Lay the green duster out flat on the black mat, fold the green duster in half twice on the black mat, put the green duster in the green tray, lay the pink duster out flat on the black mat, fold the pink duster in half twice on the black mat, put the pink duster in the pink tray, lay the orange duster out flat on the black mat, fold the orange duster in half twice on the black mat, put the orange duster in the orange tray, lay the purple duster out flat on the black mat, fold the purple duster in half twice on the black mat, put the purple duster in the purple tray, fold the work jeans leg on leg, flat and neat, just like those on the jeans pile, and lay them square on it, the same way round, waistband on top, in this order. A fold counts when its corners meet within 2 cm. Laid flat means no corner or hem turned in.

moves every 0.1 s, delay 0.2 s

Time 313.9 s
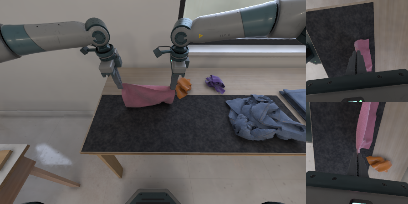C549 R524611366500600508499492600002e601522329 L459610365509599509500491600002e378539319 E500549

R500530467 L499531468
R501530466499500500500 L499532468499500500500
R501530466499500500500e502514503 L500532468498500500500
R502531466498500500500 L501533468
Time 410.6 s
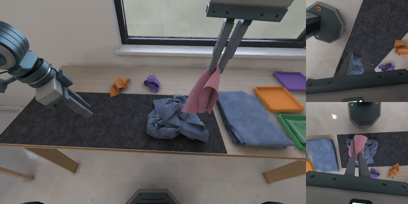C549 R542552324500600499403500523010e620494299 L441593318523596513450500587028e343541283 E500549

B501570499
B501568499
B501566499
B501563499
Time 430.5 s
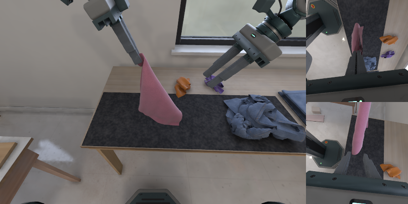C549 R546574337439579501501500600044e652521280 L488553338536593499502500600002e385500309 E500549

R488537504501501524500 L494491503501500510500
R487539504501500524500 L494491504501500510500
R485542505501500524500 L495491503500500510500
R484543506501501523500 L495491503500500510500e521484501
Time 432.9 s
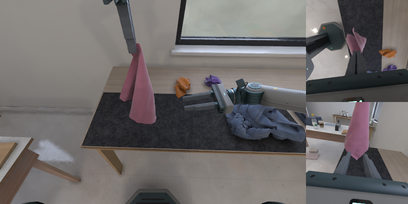C549 R533607341403526502502500600044e655561282 L484547341509600500502500600002e400488309 E500549

hold
hold
hold
R498499499 L497499498
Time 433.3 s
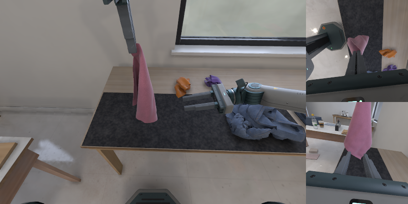C549 R533607341403526502502500600044e655561282 L484547341509600500502500600002e400488309 E500549

R497499499 L496499498
hold
hold
hold
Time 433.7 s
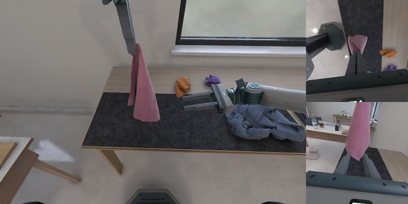C549 R533607341403526502502500600044e655561283 L484547341509600500502500600002e400488309 E500549

hold
hold
hold
hold
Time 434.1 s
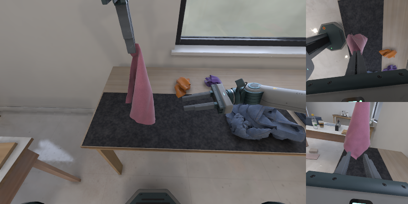C549 R533607341403526502502500600044e655561283 L484547341509600500502500600002e399488309 E500549

hold
hold
hold
hold
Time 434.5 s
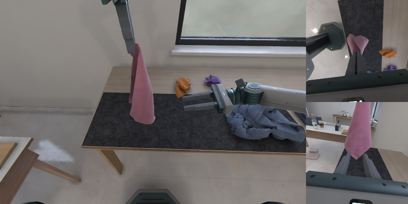C549 R533607341403526502502500600044e655561283 L484547341509600500502500600002e399488309 E500549

hold
hold
hold
hold
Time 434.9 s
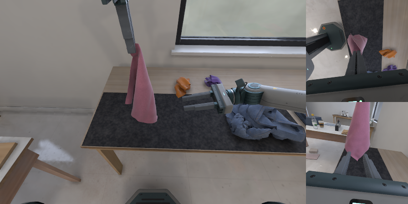C549 R533607341403526502502500600044e655561283 L484547341509600500502500600002e399488309 E500549

hold
hold
hold
hold
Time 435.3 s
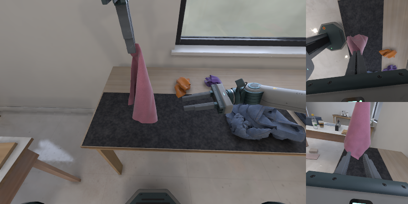C549 R533607341403526502502500600044e655561283 L484547341509600500502500600002e399488309 E500549

hold
hold
hold
hold
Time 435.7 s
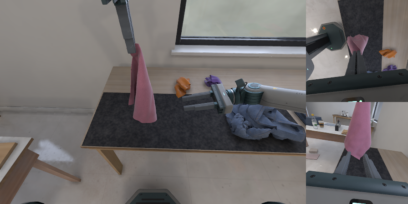C549 R533607341403526502502500600044e655561283 L484547341509600500502500600002e399488309 E500549

hold
hold
hold
hold
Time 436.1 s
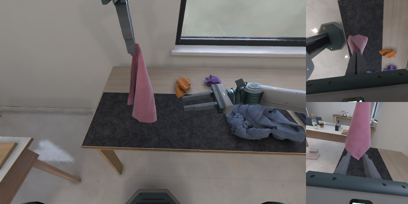C549 R533607341403526502502500600044e655561283 L484547341509600500502500600002e399488309 E500549

hold
hold
hold
hold
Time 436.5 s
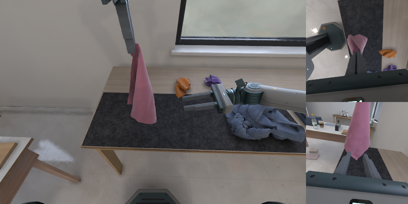C549 R533607341403526502502500600044e655561283 L484547341509600500502500600002e399488309 E500549

hold
hold
hold
hold
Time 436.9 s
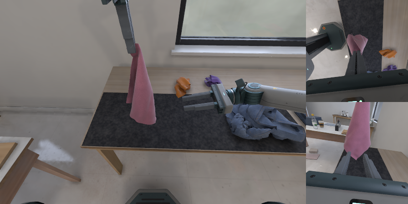C549 R533607341403526502502500600044e655561283 L484547341509600500502500600002e399488309 E500549

hold
hold
hold
hold
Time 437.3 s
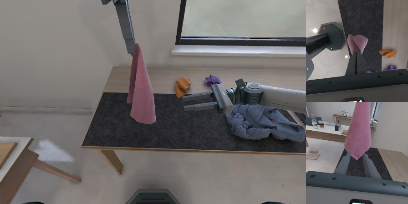C549 R533607341403526502502500600044e655561283 L484547341509600500502500600002e399488309 E500549

hold
hold
hold
hold
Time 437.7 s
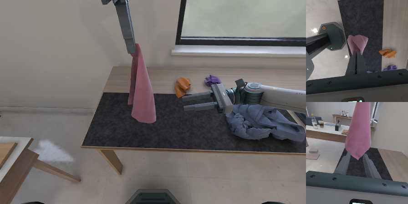C549 R533607341403526502502500600044e655561283 L484547341509600500502500600002e399488309 E500549

hold
hold
hold
hold
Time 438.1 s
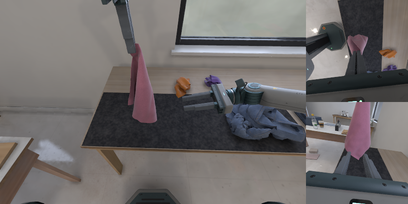C549 R533607341403526502502500600044e655561283 L484547341509600500502500600002e399488309 E500549

hold
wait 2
L499500498500496500500
L499500498500491501500
L499500498500485501500
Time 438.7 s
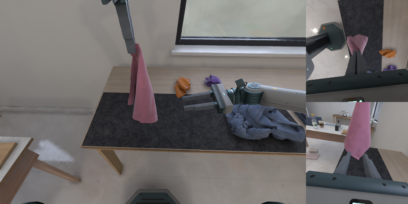C549 R533607341403526502502500600044e655561283 L484547341509600500502500600002e399488309 E500549

L498499499499481501500
L498499499499479501500e505491494
L498498499499477501500
L498498499499477501500
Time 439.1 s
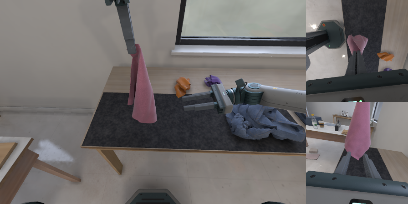C549 R533607341403526502502500600044e655561283 L484547341508600500486501599002e400486308 E500549

L498498498499476501500
L498499499499476502500
L498500499499476502500e508489494
L498499499500477502500
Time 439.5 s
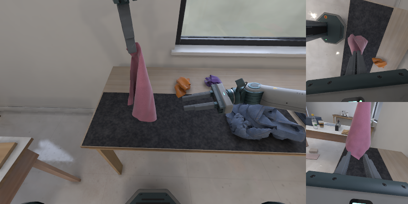C549 R533607341403526502502500600044e655561283 L483547341506600501462502592002e402483306 E500549

L498499499500477501500
L498499498500477501500
L498499498499477501500
L498499498499476502500e510490494
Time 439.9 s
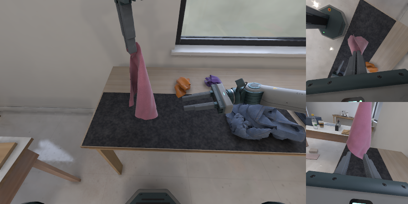C549 R533607341403526502502500600044e655561283 L483547341504600501440501580002e404479303 E500549

L498499499499476502500
L499498499499476502500
L499499499499477501500
L499499499499477501500e510491494
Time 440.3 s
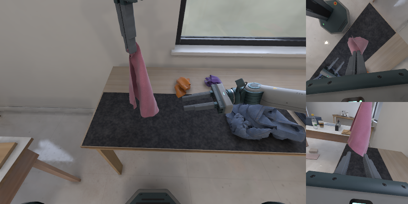C549 R533607341403526502502500600044e655561283 L483547341502600501421501562002e406476301 E500549

L498499498499477501500
L498499498500477501500
L498499498500476500500
L498499499500476500500
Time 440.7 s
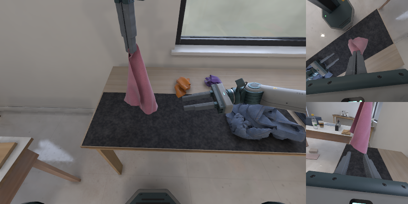C549 R532607341403526502502500600044e655561283 L483547341500600500408500540002e409473299 E500549

L498499499500476500500
L499499499500477500500
L499499499500477500500e502500501
L499499498500477500500
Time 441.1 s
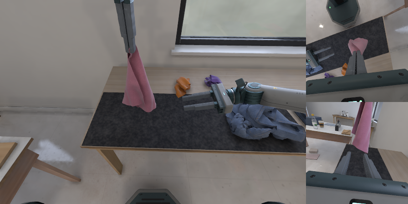C549 R532607341403526502502500600044e655561283 L483547341500600500401500515002e411471296 E500549

L499499498500476500500
L499499498500476500500e502500501
L500500498500476500500e500503504
L499500499500477500500
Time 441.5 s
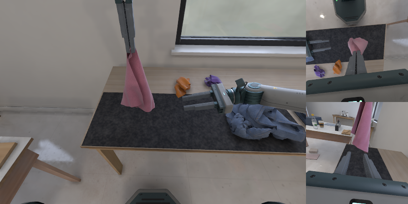C549 R532607341403526502502500600044e655561283 L483547340500600500401500489002e411470296 E500549

L499500499500477500500
L498500499500477500500e501501501
L499499499501476500500e499503504
L498499499501476500500
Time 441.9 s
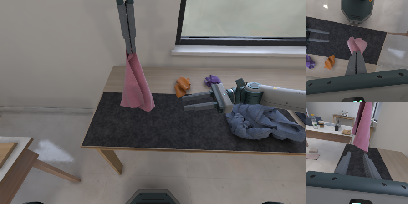C549 R532607341403526502502500600044e655561283 L483547340500600499406499465002e411470296 E500549

L498499499500476500500
L498499499500477500500e501501501
L499499498500477500500e499504504
L499499499500481500500
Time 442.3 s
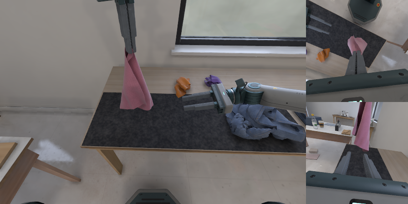C549 R533607341403526502502500600044e655561283 L483547340500600500419500442002e411470296 E500549

L499499499500485500500
hold
hold
hold
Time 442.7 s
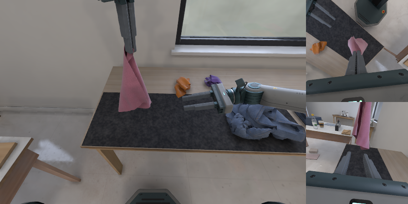C549 R532607341403526502502500600044e655561283 L483547340500600500432499427002e411470296 E500549

hold
hold
hold
hold
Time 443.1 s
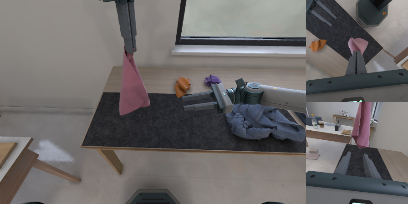C549 R532607341403526502502500600044e655561283 L483547340499600500434499425002e411470296 E500549

hold
hold
hold
hold
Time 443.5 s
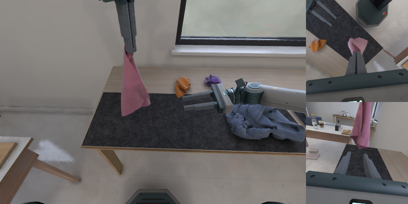C549 R532607341403526502502500600044e655561283 L483547340499600500434499425002e411470296 E500549

hold
hold
hold
hold
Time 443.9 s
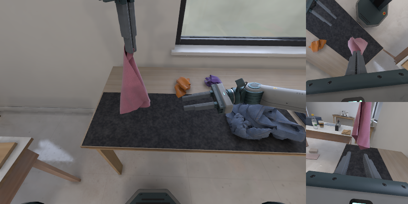C549 R532607341403526502502500600044e655561283 L483547340499600500434499425002e411470296 E500549

hold
hold
hold
hold
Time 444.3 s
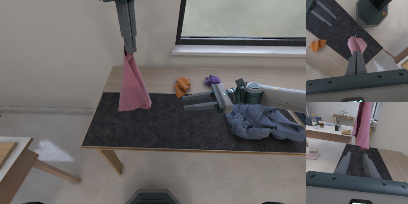C549 R532607341403526502502500600044e655561283 L483547340499600500434499425002e411470296 E500549

hold
hold
hold
hold
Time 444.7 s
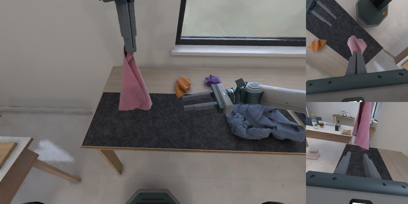C549 R532607341403526502502500600044e655561283 L483547340499600500434499425002e411470296 E500549

hold
hold
hold
hold
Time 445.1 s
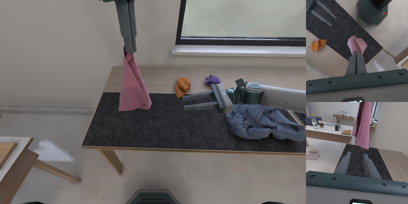C549 R532607341403526502502500600044e655561283 L483547340499600500434499425002e411470296 E500549

hold
hold
hold
hold
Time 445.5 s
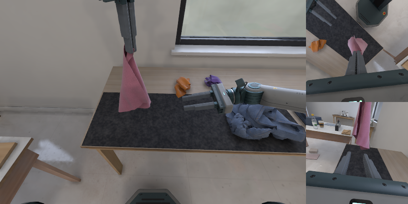C549 R532607341403526502502500600044e655561283 L483547340499600500434499425002e411470296 E500549

hold
hold
hold
hold
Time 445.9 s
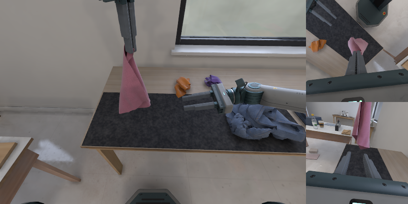C549 R532607341403526502502500600044e655561283 L483547340499600500434499425002e411470296 E500549

hold
hold
hold
hold
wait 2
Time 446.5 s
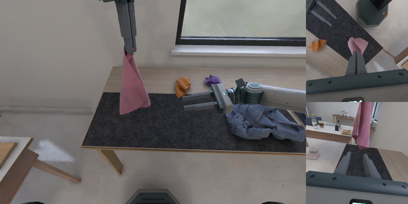C549 R532607341403526502502500600044e655561283 L483547340499600500434499425002e411470296 E500549

hold
hold
hold
hold
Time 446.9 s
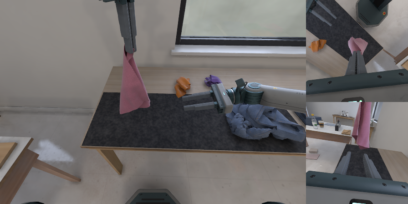C549 R532607341403526502502500600044e655561283 L483547340499600500434499425002e411470296 E500549

hold
hold
hold
hold
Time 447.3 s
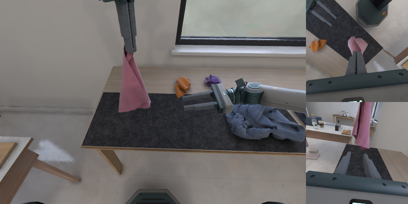C549 R532607341403526502502500600044e655561283 L483547340499600500434499425002e411470296 E500549

hold
hold
hold
hold
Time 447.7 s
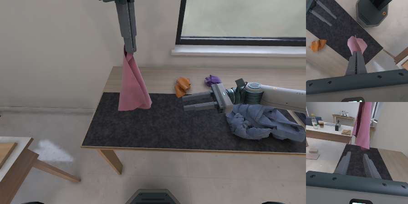C549 R532607341403526502502500600044e655561283 L483547340499600500434499425002e411470296 E500549

hold
hold
hold
R495493494500502501482
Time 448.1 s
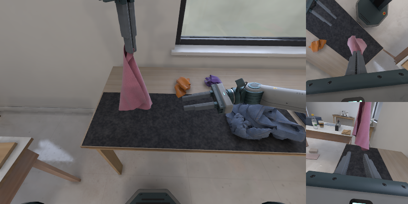C549 R532607341403526502502500600044e655561283 L483547340499600500434499425002e411470296 E500549

R490487489500504501500
R483481482500506500500
R478477477500508500500
R472475475500510500500
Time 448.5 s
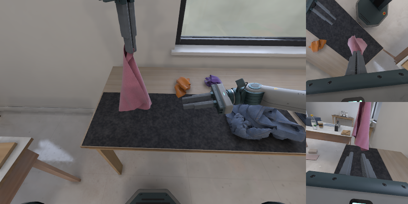C549 R531605339403525504504500600026e656560281 L483547340499600500434499425002e411470296 E500549

R468476476500511500500
R463479480500512500500
R460483485500513500500
R456488492500512500500
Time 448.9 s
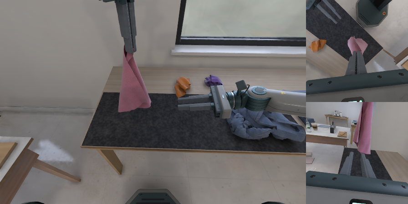C549 R523598332404526514515500599026e657556281 L483547340499600500434499425002e411470297 E500549

R454492498500510500500e471491550
R453499504500507500500
R455505509
R463508510
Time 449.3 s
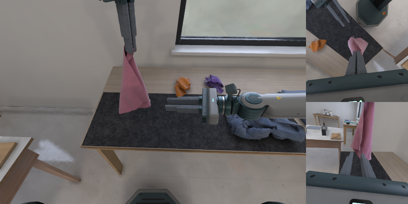C549 R509594330407526526527501596026e649552294 L483547341499600500434499425002e411470297 E500549

R473507508
R484505505
L499499498
R496500500
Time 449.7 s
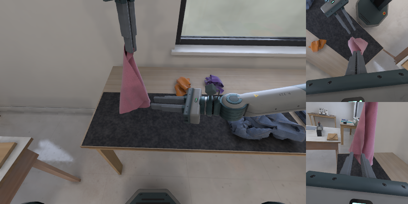C549 R498597333408526528529501596026e640554305 L483547340499600500434499425002e411470296 E500549

hold
hold
hold
hold
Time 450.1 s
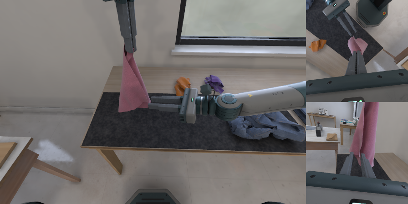C549 R497597334408526528529500596026e639554306 L483547340499600500434499425002e411470296 E500549

hold
hold
hold
hold
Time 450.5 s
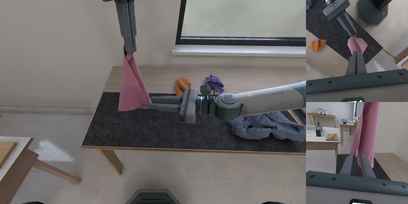C549 R497597334408526528529500596026e640554306 L483547340499600500434499425002e411470296 E500549

hold
hold
hold
hold
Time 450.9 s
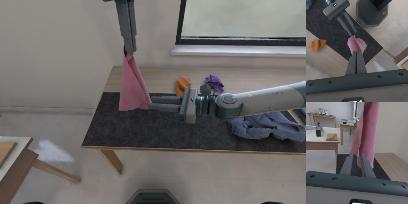C549 R497597334408526528529500596026e640554306 L483547340499600500434499425002e411470296 E500549

hold
hold
hold
hold
hold
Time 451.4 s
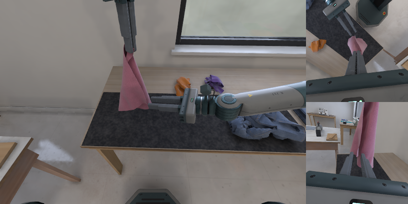C549 R497597334408526528529500596026e640554306 L483547340499600500434499425002e411470296 E500549

hold
hold
hold
hold
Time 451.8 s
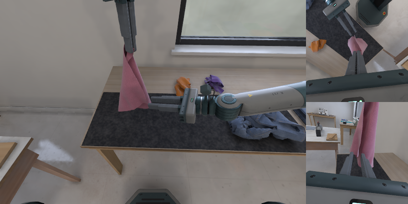C549 R497597334408526528529500596026e640554306 L483547340499600500434499425002e411470296 E500549

hold
hold
hold
hold
